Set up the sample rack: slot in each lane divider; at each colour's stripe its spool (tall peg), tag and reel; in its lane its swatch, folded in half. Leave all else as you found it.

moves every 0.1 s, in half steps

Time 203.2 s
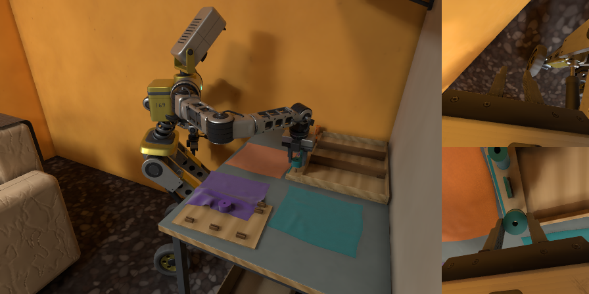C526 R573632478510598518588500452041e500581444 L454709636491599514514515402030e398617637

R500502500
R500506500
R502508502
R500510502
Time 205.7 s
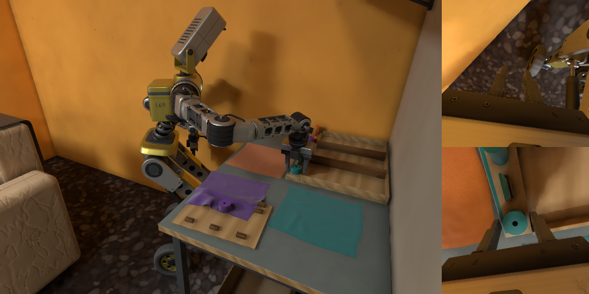C526 R573641479510598518588500452056e500584444 L454709636491599514514515402030e398617637

hold
hold
R498484500500500500506
R498468498
R498458496
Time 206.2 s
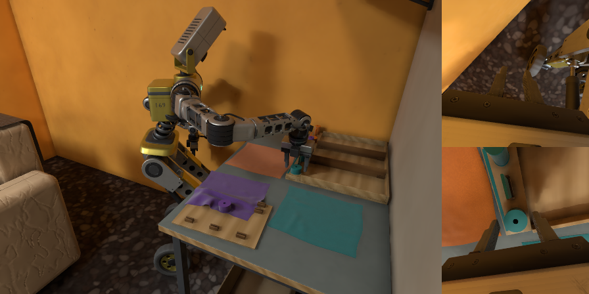C526 R573637479510598518588500452062e500583444 L454709636491599514514515402030e398617637

R494458494
R477466479
R461472464
R456474458
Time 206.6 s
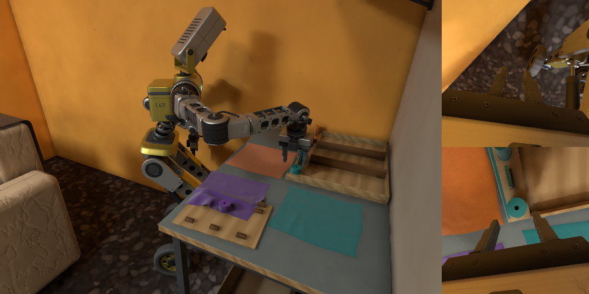C526 R569630474510598518588499452062e495581441 L454709636491599514514515402030e398617637

R454474458
R440484454
R424494447
R414498446
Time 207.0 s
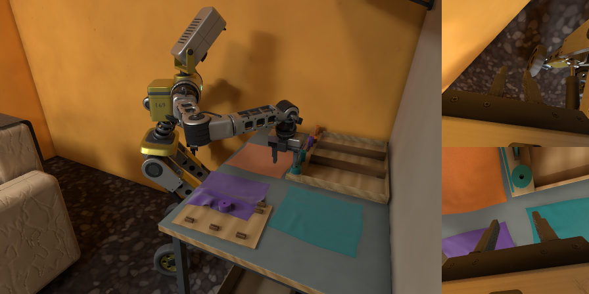C526 R556626464511598518588499452062e480580436 L454709636491599514514515402030e398617637

R414498448
R416498447
R416500445502498502500
R416500445e414496503
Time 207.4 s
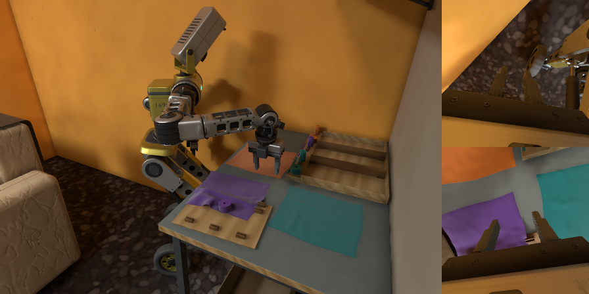C526 R537626452510598518588500452062e460577434 L454709636491599514514515402030e398617637

R414498446e414498511
R414496448e415498515
R412498450e417496521
R414500448e423498523
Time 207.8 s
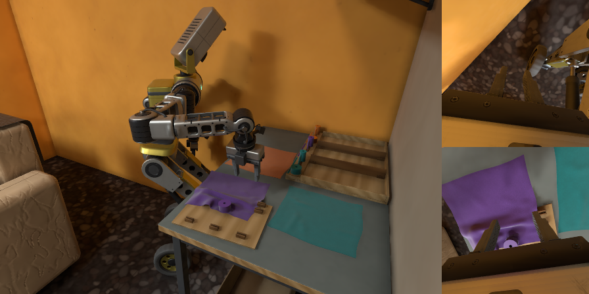C526 R519625441510598519588500453062e441577437 L454709636491599514514515402030e398617637

R418504449
R438514453
R457524462
R467526467
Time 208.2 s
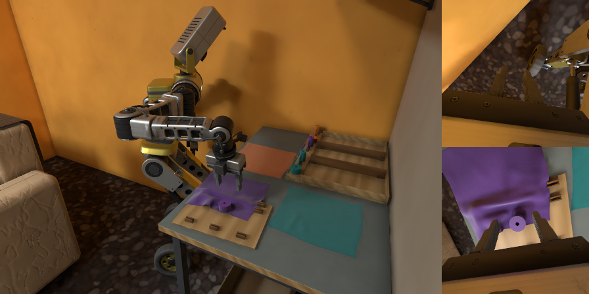C526 R505628431510598519588500453062e430577441 L454709636491599514514515402030e398616637

R471524471
R481514481
hold
hold
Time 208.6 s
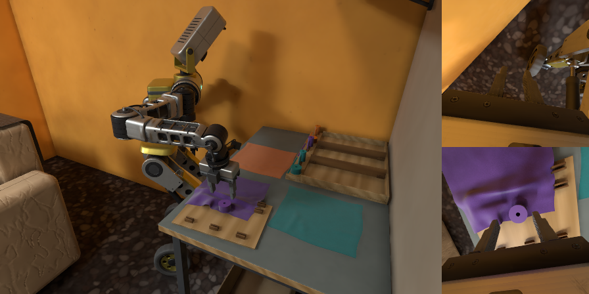C526 R501631427510598519588500452062e428577442 L454709636491599514514515402030e398616637

hold
R506524500
R510546502
R510556500500502500500
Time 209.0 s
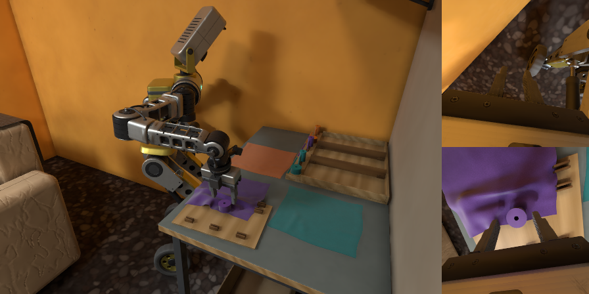C526 R502637427510598519588501452062e429577442 L454709636491599514514515402030e398616637

R506552500
R502532500
R500510500498500500500
hold
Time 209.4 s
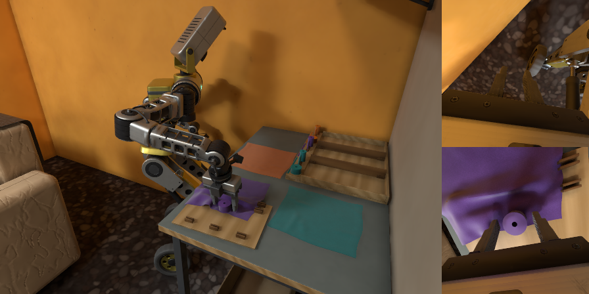C526 R503643427510598518588500452062e430577441 L454709636491599514514515402030e398616637

hold
R502500500500500500494
hold
R500500500500500500494
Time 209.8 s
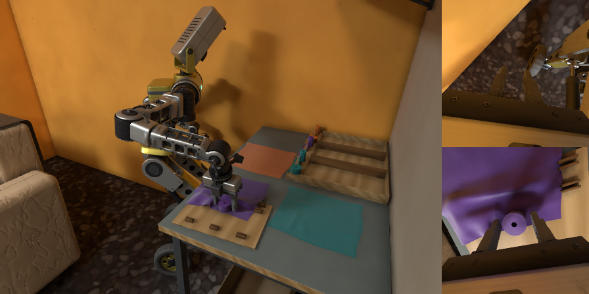C526 R503643427510598518588500452049e431577441 L454709636491599514514515402030e398616637

hold
R500500500500500500494
hold
R500500500500500500494
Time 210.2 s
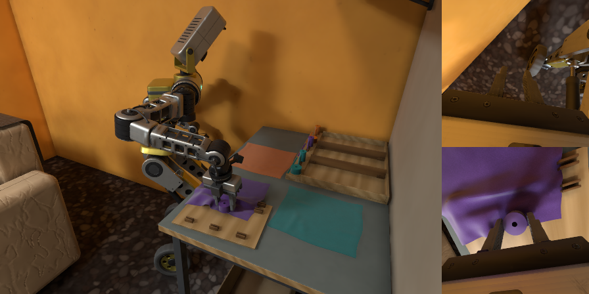C526 R503643427510598518588500452041e431577441 L454709636491599514514515402030e398616637

hold
R500500500500500500494
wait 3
R500490500e500508500
R502482500
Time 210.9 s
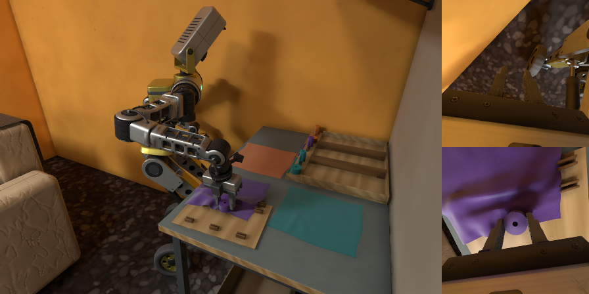C526 R503642427510598518588500452040e430577441 L454709636491599514514515402030e398617637

R502478498
R502478498
R502478500
R502478500
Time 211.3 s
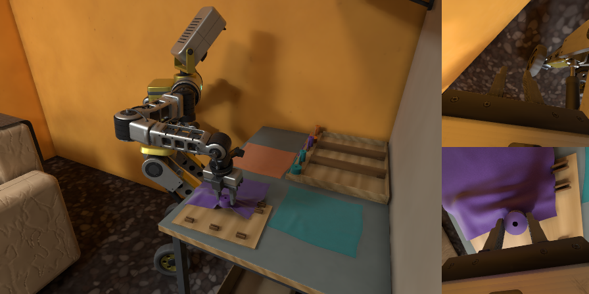C526 R503637427510598518588500452040e430577441 L454709636491599514514515402030e398617637

R500476500
R498478498
R498488500
R500496500
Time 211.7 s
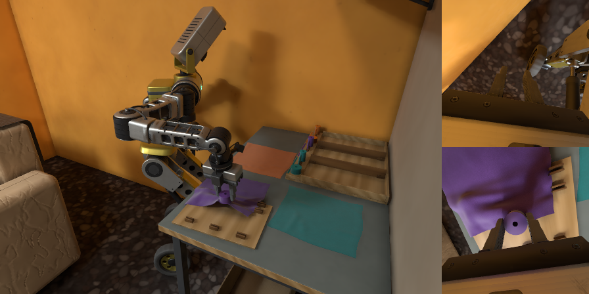C526 R503634427510598518588500452040e430577441 L454709636491599514514515402030e398617637

hold
hold
hold
hold
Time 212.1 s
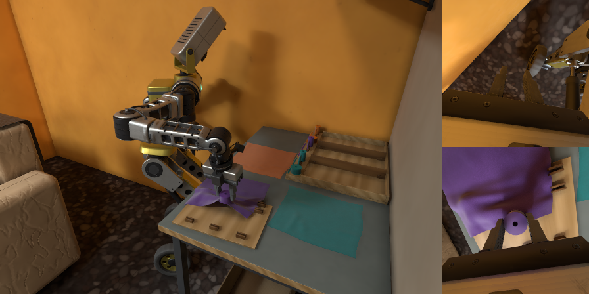C526 R503633427510598518588500452040e430577441 L454709636491599514514515402030e398617637

hold
hold
hold
R500498500510496496500
R500496500518492493500
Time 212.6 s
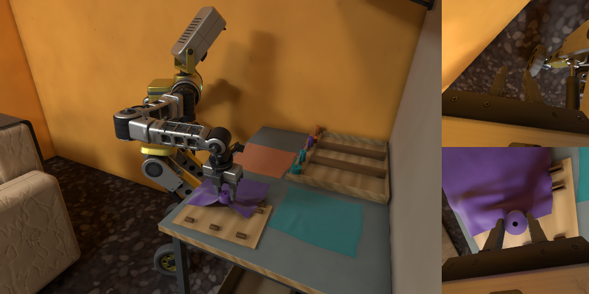C526 R503633427510597521588501453040e430577441 L454709636491599514514515402030e398617637

R500496498522492491500
R500496500522492491500
R500496500522492491500
R500494500520492491500
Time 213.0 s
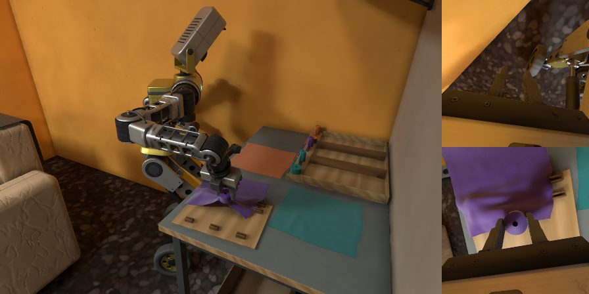C526 R503632427515592537591502458040e432579441 L454709636491599514514515402030e398617637

R500494500520492491500
R500496500522490493500
R500496498522490493500
R500494498522492491500
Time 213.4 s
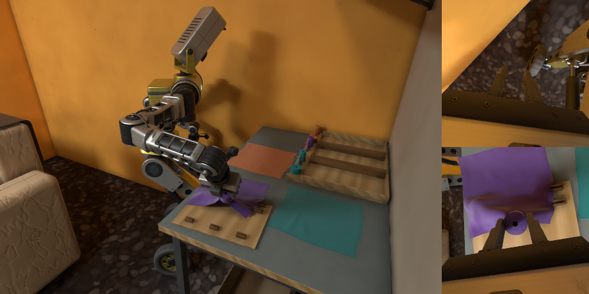C526 R504631426517583553594503465040e435580439 L454709636491599514514515402030e398617637

R500494498520492491500
R500494498520492491500
R500494498522492493500
R500494498522492493500
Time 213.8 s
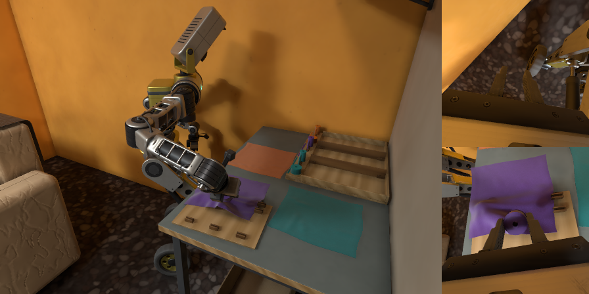C526 R503630426519572566596502471040e440582438 L454709636491599514514515402030e398617637

R500492500522490491500
R498494500520492491500
R498496498512496494500
hold
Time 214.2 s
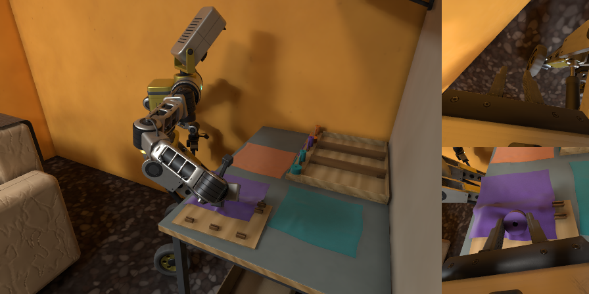C526 R503629426519561577597500476040e445582436 L454709636491599514514515402030e398617637

hold
hold
R523488519492504504500
R545474538486506505500
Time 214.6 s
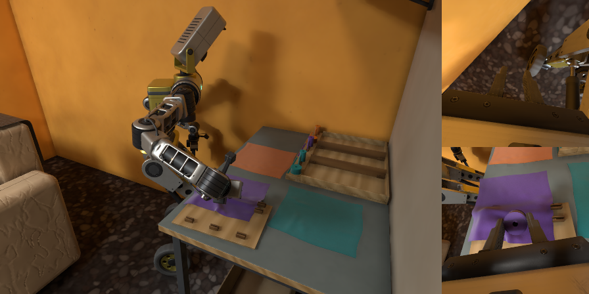C526 R507627428519565574597500475040e444582436 L454709636491599514514515402030e398617637

R554466544482506505500
R556468540482508505500e498502500
R554468538482508505500
R552468540482508505500
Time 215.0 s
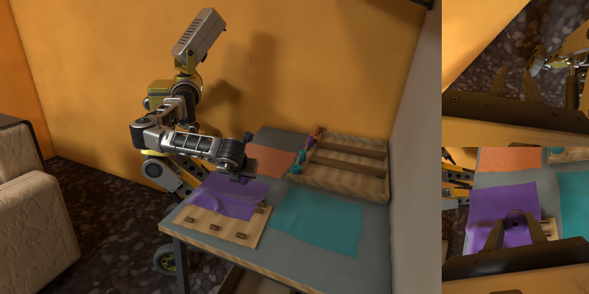C526 R518620437520575563595500470040e443582437 L454709636491599514514515402030e398617637

R554480546486506505500
R556492552488506504500
R558498552488506504500
R556498550488504504500
